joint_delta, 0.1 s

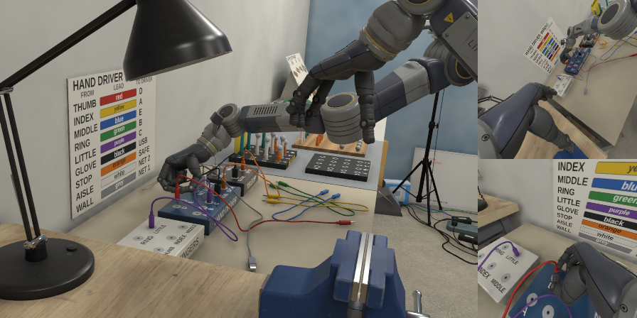R joints -8 65 83 46 -18 -62 -32, 705 -246 69, 11 55 -83, 98 -21 -1, 1, tips 17 35 107, 18 57 108, 6 45 63, -10 43 56, -22 42 51. L joints 48 78 -49 99 86 -93 -9, 480 168 338, 5 2 -100, -59 81 -2, 96, tips 15 12 123, 21 -106 124, 4 -106 125, -13 -107 122, -28 -104 102. Torso joints 598. Base. Camera 744 900 500, -15 -95 -28, -99 14 6

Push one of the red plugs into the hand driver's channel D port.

R496499500504501499500499t501506497i501493496m500499501r500499500l501499501 B500500500
